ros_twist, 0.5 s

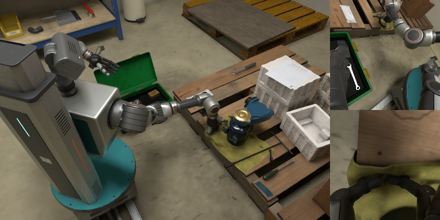R 529 -528 131, 7 -15 -99, 91 -38 12, 4, tips 0 -12 130, 23 103 129, 0 9 133, -23 102 130. L 487 96 489, -3 -86 -51, -87 -23 43, 126, tips 0 76 145, 23 -74 147, 0 -74 147, -23 -74 147. Base. Camera -511 -634 1399, 64 27 -72, 34 -94 -4

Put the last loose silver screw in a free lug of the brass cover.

right_twist: {linear: {x: 0.001, y: 0.000, z: 0.008}, angular: {x: 0.00, y: 0.00, z: 0.00}}
right_gripper: {position: 0.000}
right_thumb: {thumb_x: 0.000, thumb_y: 0.005, thumb_z: -0.003}
right_index: {index_x: 0.000, index_y: -0.015, index_z: 0.013}
right_middle: {middle_x: 0.000, middle_y: -0.008, middle_z: -0.005}
right_ring: {ring_x: 0.000, ring_y: -0.023, ring_z: 0.017}
left_twist: {linear: {x: 0.000, y: 0.000, z: 0.000}, angular: {x: 0.00, y: 0.00, z: 0.00}}
left_gripper: {position: 0.126}
left_thumb: {thumb_x: 0.000, thumb_y: 0.000, thumb_z: 0.000}
left_index: {index_x: 0.000, index_y: 0.000, index_z: 0.000}
left_middle: {middle_x: 0.000, middle_y: 0.000, middle_z: 0.000}
left_ring: {ring_x: 0.000, ring_y: 0.000, ring_z: 0.000}
cmd_vel: {linear: {x: 0.000, y: 0.000}, angular: {z: 0.000}}
